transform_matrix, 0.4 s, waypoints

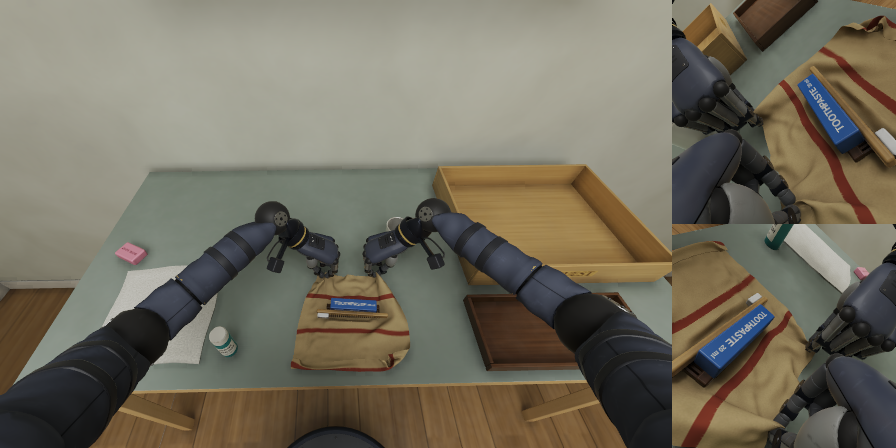R 525 -106 28, -1 0 -100, -8 100 0, 0, tips 15 43 123, 16 54 124, 7 45 63, -10 43 56, -22 42 51. L 523 30 27, 0 0 -100, 3 100 0, 0, tips 16 -41 123, 16 -55 124, 7 -45 63, -10 -43 56, -22 -42 51. Base. Head 0 49. Camera 129 0 673, 66 0 -75, 0 -100 0
right matrix: -0.997 -0.081 -0.007 0.525 -0.081 0.997 -0.003 -0.106 0.007 -0.002 -1.000 0.028; gripper: 0.000; thumb: 0.015 0.043 0.123; index: 0.016 0.054 0.124; middle: 0.007 0.045 0.063; ring: -0.010 0.043 0.056; little: -0.022 0.042 0.051
left matrix: -0.999 0.032 -0.002 0.523 0.032 0.999 -0.001 0.030 0.002 -0.001 -1.000 0.027; gripper: 0.000; thumb: 0.016 -0.041 0.123; index: 0.016 -0.055 0.124; middle: 0.007 -0.045 0.063; ring: -0.010 -0.043 0.056; little: -0.022 -0.042 0.051
base: 0.000 0.000 0.000
head: -0.001 0.850

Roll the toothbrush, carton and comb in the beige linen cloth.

right matrix: -0.997 -0.080 -0.006 0.516 -0.080 0.997 -0.004 -0.107 0.007 -0.004 -1.000 0.045; thumb: 0.017 0.057 0.116; index: 0.019 0.039 0.117; ring: -0.010 0.044 0.056; little: -0.021 0.041 0.052
left matrix: -1.000 0.031 -0.002 0.514 0.031 1.000 0.000 0.031 0.002 0.000 -1.000 0.045; thumb: 0.018 -0.058 0.116; index: 0.019 -0.039 0.117; ring: -0.010 -0.042 0.056; little: -0.021 -0.041 0.052
